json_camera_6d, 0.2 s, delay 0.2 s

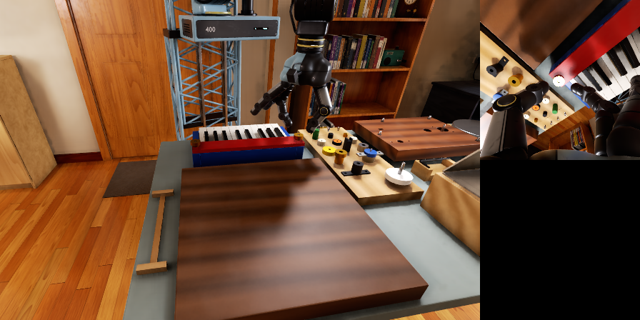R 159 -101 680, -1 86 51, -81 -31 50, 41, tips 0 -33 176, 30 124 157, 0 31 178, -30 123 158. Camera 337, 1 -86 -51
{"arm": {"position": [0.159, -0.101, 0.680], "rotation": [-0.587, 0.408, -0.699, -0.809, -0.307, 0.501], "gripper": 0.041, "thumb": [0.000, -0.033, 0.176], "index": [0.030, 0.124, 0.157], "middle": [0.000, 0.031, 0.178], "ring": [-0.030, 0.123, 0.158]}}

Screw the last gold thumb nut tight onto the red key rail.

{"arm": {"position": [0.139, -0.167, 0.650], "rotation": [-0.587, 0.409, -0.699, -0.810, -0.309, 0.499], "gripper": 0.040, "thumb": [0.000, -0.033, 0.176], "index": [0.030, 0.124, 0.157], "middle": [0.000, 0.031, 0.178], "ring": [-0.030, 0.124, 0.157]}}
